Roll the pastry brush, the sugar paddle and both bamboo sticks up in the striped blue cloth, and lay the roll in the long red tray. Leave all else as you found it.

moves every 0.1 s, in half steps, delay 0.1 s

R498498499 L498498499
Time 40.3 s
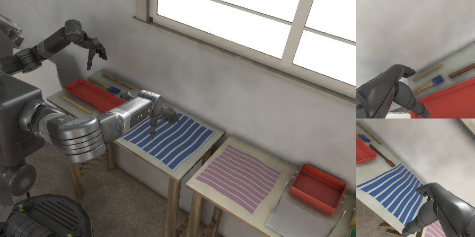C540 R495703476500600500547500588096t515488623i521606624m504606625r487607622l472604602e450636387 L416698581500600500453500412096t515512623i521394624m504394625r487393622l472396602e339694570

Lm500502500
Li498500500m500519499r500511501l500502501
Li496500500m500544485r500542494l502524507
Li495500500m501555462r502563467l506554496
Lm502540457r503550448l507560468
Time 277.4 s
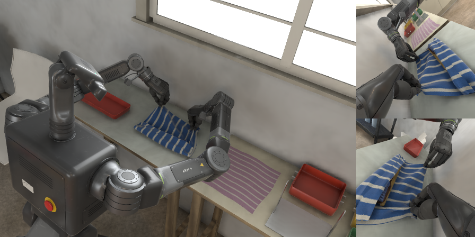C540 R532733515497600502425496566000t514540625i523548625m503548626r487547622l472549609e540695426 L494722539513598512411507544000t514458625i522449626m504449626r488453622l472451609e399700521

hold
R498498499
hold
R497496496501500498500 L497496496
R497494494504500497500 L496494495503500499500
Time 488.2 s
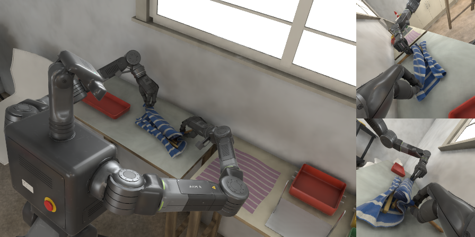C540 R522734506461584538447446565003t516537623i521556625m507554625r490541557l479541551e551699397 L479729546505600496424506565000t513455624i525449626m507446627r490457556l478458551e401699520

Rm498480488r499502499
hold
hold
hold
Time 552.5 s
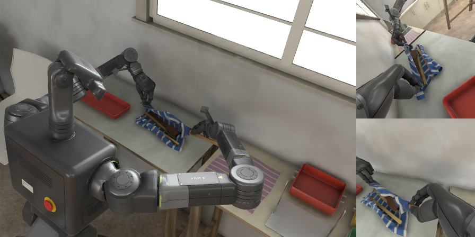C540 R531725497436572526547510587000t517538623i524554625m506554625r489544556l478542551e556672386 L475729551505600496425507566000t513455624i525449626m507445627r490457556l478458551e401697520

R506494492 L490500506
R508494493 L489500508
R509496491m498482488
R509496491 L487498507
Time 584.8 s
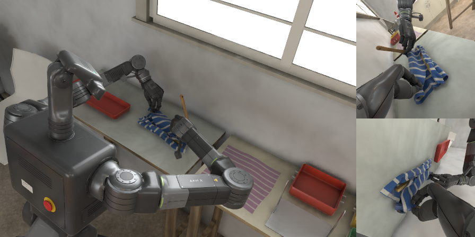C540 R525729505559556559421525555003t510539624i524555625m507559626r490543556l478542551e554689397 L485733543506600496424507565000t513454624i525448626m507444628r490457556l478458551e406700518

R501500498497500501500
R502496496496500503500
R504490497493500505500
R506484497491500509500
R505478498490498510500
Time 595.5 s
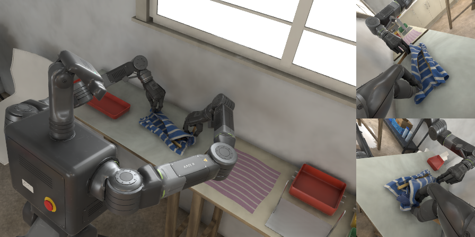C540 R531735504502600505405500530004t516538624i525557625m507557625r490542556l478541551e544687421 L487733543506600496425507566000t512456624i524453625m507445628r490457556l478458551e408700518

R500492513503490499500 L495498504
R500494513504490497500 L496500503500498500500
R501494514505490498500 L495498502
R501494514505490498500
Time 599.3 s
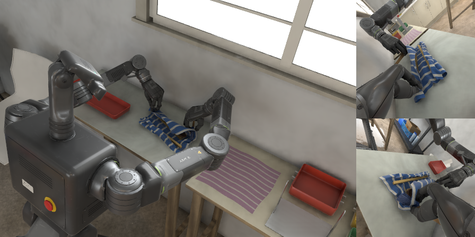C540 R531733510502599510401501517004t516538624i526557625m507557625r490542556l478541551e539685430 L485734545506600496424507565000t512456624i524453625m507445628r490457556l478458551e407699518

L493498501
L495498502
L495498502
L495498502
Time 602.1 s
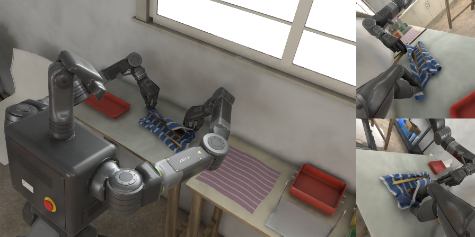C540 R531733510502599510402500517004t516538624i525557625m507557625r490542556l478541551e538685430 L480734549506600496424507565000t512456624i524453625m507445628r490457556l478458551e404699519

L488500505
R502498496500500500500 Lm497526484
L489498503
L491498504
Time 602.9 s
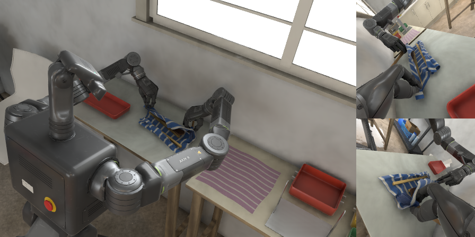C540 R531733510502599510402500517004t516539624i525558625m507557626r490542556l478541551e538685430 L478734550506600495425508565000t512455624i524453625m507445628r490457556l478458551e404699520

hold
L491498504
L491498504t509460476
L490498506
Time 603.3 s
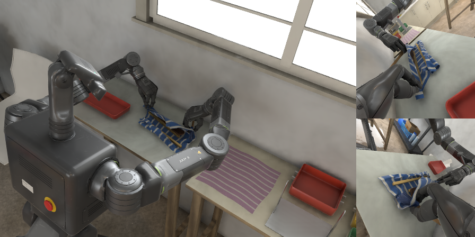C540 R531733510502599510402500517004t516539623i525558626m507557626r490542556l478541551e538685430 L478734550506600495425508565000t512455624i524453625m507445628r490457556l478458551e403699520

L490500506
L487498507
hold
hold
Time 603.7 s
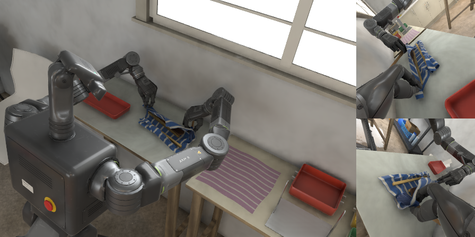C540 R531733510502599510402500517004t516539623i525558626m507557626r490542556l478541551e538685430 L477734551506600495425508565000t512455624i524453625m507445628r490457556l478458551e403699520

hold
hold
hold
hold
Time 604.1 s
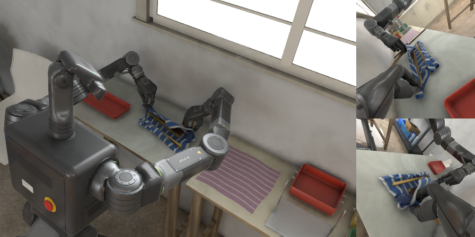C540 R530733510502599510402500517004t516539623i525558626m507557626r490542556l478541551e538685430 L477733551506600495425508565000t512455624i524453625m507445628r490457556l478458551e403699520

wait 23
L491500504
L490500506
L487500507
L487498507
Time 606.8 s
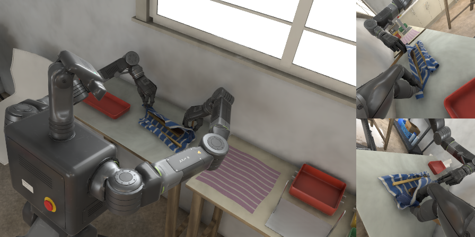C540 R530733510502599510402500517004t516539623i525558626m507557626r490542556l478541551e538685430 L477734551506600495425508565000t512455624i524453625m507445628r490457556l478458551e403699520

L487498507
L489500508
L486500509
L486500509
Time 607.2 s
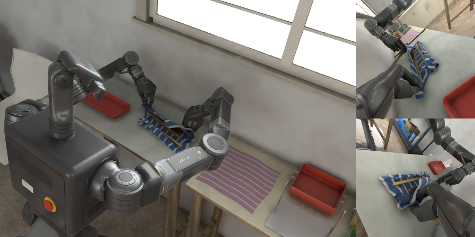C540 R530733511502599510402500517004t516539623i525558626m507558626r490542556l478541551e538685430 L476733551506600495425508565000t512455624i524453625m507445628r490457556l478458551e403699520

L485500508
hold
L486500509
L485500510
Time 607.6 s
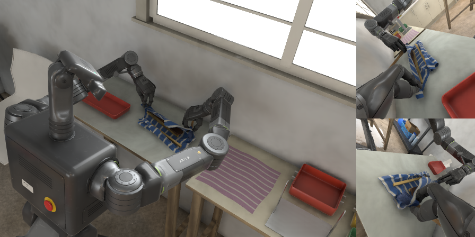C540 R530733511502599510402500517004t516540623i525559626m507558626r490542556l478541551e538685430 L475733552507600495425508566000t512455624i525453625m507445628r490457556l478458551e402699520

L485500510
L484500509
L484500509
L484500509
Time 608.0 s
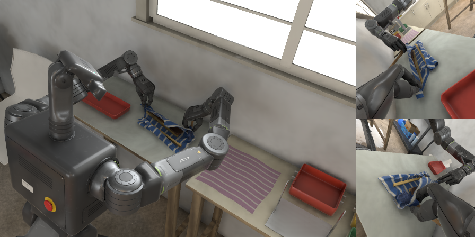C540 R530733511501599510402500517004t517541623i525560626m507559626r490542556l478541551e538685430 L474733553507600495425508566000t512455624i525452625m507444628r490457556l478458551e402698520

L485502510
L485500510
L484500509
L484500509
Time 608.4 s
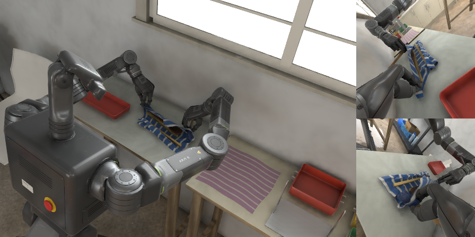C540 R530733511501599510402499517004t517541623i525560626m508559627r490542556l478541551e538685430 L474734553507600495425508566000t512454624i525452625m507444628r490457556l478458551e402698520

hold
hold
hold
hold
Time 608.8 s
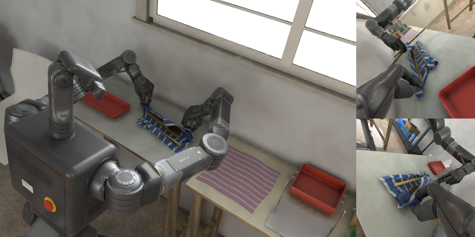C540 R530733511501599510402499517003t517542622i525561627m508560627r490542556l478541551e538686430 L473733553507600495425508566000t512454624i525452625m507444628r490457556l478458551e402698520

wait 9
L487500507
L485500508
L483500507
L481500506
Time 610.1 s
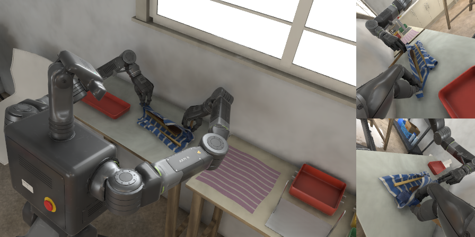C540 R530733511501599510402500517003t517542622i525561627m508560627r490542556l478541551e538685430 L473733553507600495425508566000t512454624i525452625m507444628r490457556l478458551e401698520

hold
L482500509
L483500507
L482500509
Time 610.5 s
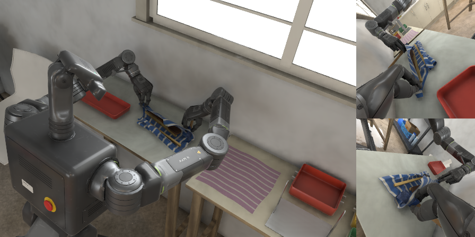C540 R530733511501599510402500517003t517542622i526561627m508560627r490542556l478541551e538685430 L472733553507600495425508566000t512453624i525452625m507443629r490457556l478458551e400699520

L482500509
L482500509
L482502509
L482502509
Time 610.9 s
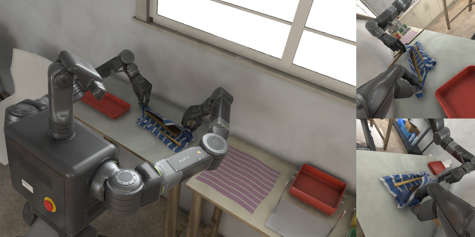C540 R529733511501599510402499517003t517543622i526562627m508560627r490542556l478541551e538685430 L471733553507600495425509566000t512453624i525452625m507443629r490457556l478458551e399699521

L480500508
L479500509
L479500509
L481502510
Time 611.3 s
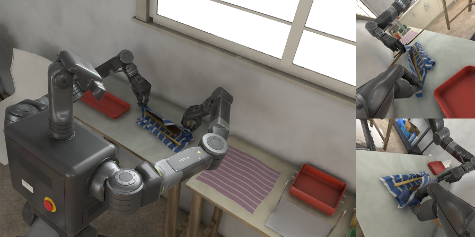C540 R529733511501599510402499517003t517543622i526562627m508561627r490542556l478541551e538686430 L470733553507600495425509566000t512452623i525452625m507442629r490457556l478458551e398700521

hold
L484502509
R516498491
hold
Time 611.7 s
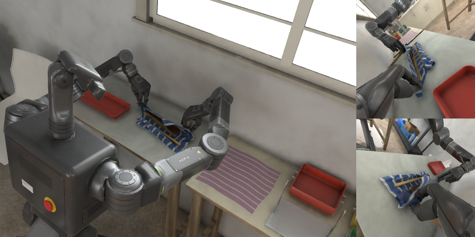C540 R529733511501599510402499517003t517543622i526562627m508561627r490542556l478541551e538686430 L469733553507600495425509566000t512452623i525451625m507442629r490457556l478458551e398700521

hold
Lt509471481m496535480
Lt508475484
hold
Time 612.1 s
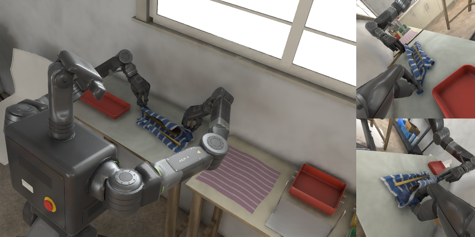C540 R530733511501599510402500517003t517543622i526562627m508561627r490542556l478541551e538685430 L469733554507600495425509566000t512442619i522459622m507435632r490457556l478458551e397700521

hold
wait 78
L487500507
L486500509
L485500510
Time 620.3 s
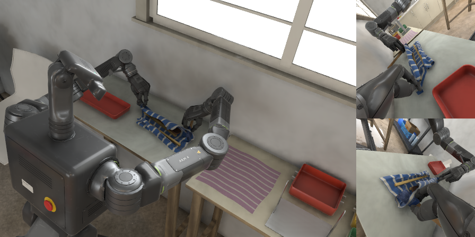C540 R530733511501599510401500517003t517543622i526562627m508561627r490542556l478541551e538685430 L469733554507600495425509566000t512442619i522459622m507435632r490457556l478458551e397700521

L485500510
L485500510
hold
L484502509
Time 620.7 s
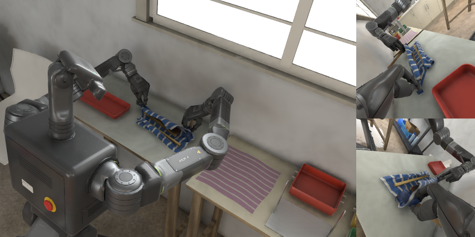C540 R530733511501599510402500517003t517543622i526562627m508561627r490542556l478541551e538685430 L468733554507600495425509566000t511441619i522459622m508435632r490457556l478458551e397699521

L484502509m496538478
L481502510
hold
L483502511
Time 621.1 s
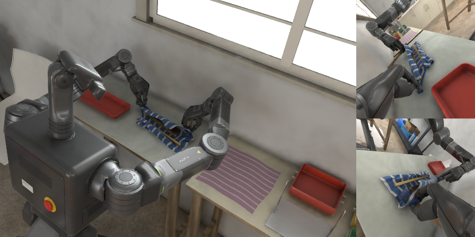C540 R530733511501599510402499517003t517543622i526562627m508561627r490542556l478541551e538685430 L468733554507600495425509566000t511441618i522459622m507434632r490457556l478458551e397699521

L483502511
L482502513
L480500512
L480500512
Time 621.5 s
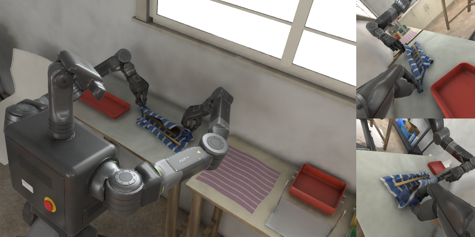C540 R529733511501599510402499517003t517543622i526562627m508561627r490542556l478541551e538685430 L467733555507600495425509566000t511440618i522459622m507433632r490457556l478458551e397699521

L482502513
L482502513
L482502513
L480500512
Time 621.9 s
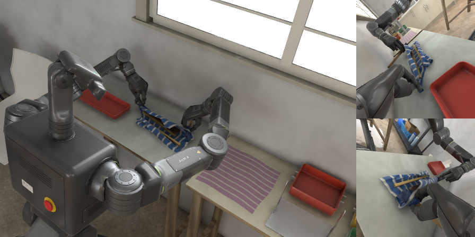C540 R529733511501599511402499517003t517544622i526563627m508561627r490542556l478541551e538685431 L466733556507600494425509566000t511439618i522459622m507433632r490457556l478458551e397699521

L480502512
hold
L483502511t509479486
hold
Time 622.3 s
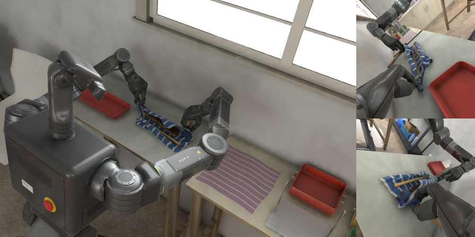C540 R529733511501599511402499517003t517544622i526563627m508561627r490542556l478541551e538686431 L465733556508600494426509566000t511439618i522459622m508432632r490457556l478458551e396699521

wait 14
L484502509503496504500
L484500509501496503500
L483500511500496500500
L483500511497494496500
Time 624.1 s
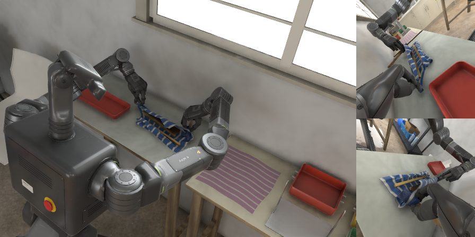C540 R529733511501599511402499517003t517544622i526563627m508561627r490542556l478541551e538686431 L465733556508600494425510566000t511439618i522459622m508432632r490457556l478458551e396699521

L483500511495492493500
L483500511493492492500
L482498513491492491500
L481498510490494488500
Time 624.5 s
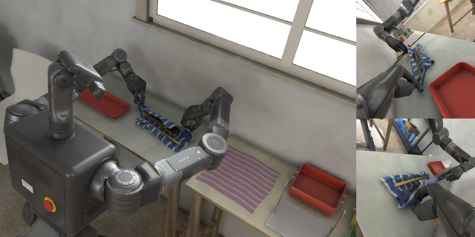C540 R529733511501599510402499517003t517544622i526563627m508561627r490542556l478541551e538686431 L465733556515598490425518564000t511439618i522459622m508432632r490457556l478458551e395701521

L481500510489494487500
L481500510489494487500
L483498511489494487500
L484498509489494487500
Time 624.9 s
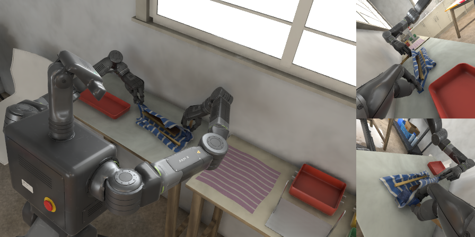C540 R529733511501599510402499517003t517544622i526563627m508561627r490542556l478541551e538685431 L465732556525595482426531560000t511439618i522459622m508432632r490457556l478458551e394703520

L484496509489494487500
L484496509489494487500
L484496509490494485500
L485498508488494485500
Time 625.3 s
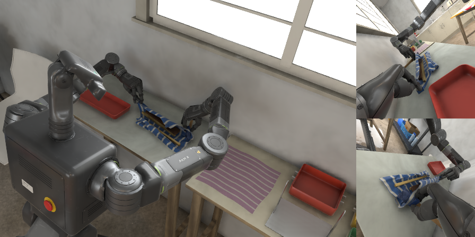C540 R529733511501599510402499517003t517544622i526563627m508561627r490542556l478541551e538685431 L464732556535590474429543555000t511439618i522459622m508432632r490457556l478458551e393704520

L485496508487494486500
L486496509487494486500
L486496509487494486500
L486496509487494486500
